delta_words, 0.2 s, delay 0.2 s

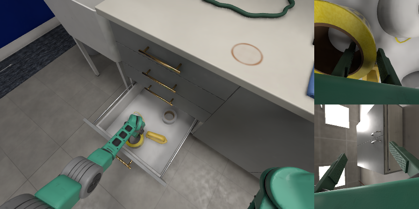R 421 132 -25, 68 -73 4, 61 60 51, 104. L -130 991 248, 0 100 0, 58 0 81, 48. Base. Head 26 64. Camera 1022, 0 90 44, 100 0 0

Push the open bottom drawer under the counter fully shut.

R right 0 L up 51 E500500
